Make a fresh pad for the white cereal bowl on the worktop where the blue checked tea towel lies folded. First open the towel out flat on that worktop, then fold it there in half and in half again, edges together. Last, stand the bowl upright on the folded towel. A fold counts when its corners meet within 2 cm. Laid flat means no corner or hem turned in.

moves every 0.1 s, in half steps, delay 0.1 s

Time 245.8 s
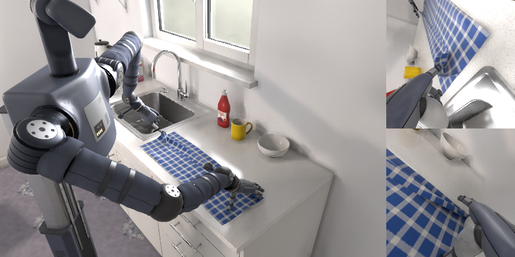C531 R542714465503600500579497561096t516488623i526639602m504648607r483641602l468614596e479636388 L444708602526586544427488567096t514527616i527354594m506460564r491463558l479463555e432587586

hold
hold
hold
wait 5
L506498499
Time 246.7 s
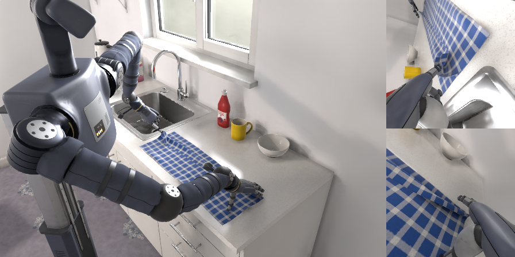C531 R542714465503600500579497561096t516488623i526639602m504648607r483641602l467614596e479636388 L444708602526586544427488567096t514527616i527354594m506460564r491463558l479463555e432587586

L510494501
L515492504
L517490506
L521492507
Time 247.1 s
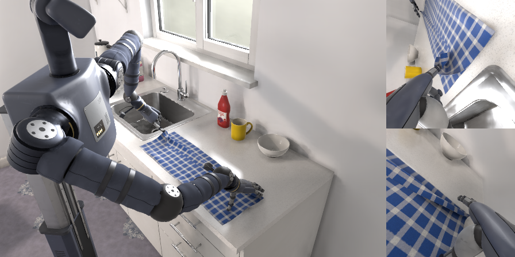C531 R542714465503600500579497561096t516488623i526639602m504648607r483641602l468614596e479636388 L446707603526586544427488567096t514527616i527354594m506460564r491463558l479463555e432585585

L525496508
L526500510
L526502510
L526506510
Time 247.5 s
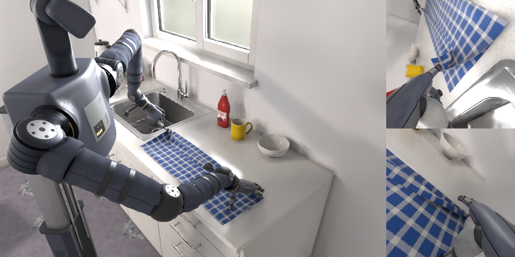C531 R542714465503600500579497561096t516488623i526639602m504648607r483641602l468614596e479636388 L452706605526586544427488567096t514527616i527354594m506460564r491463558l479463555e432584585

L526508510
L524508511
L524510511
L518510510
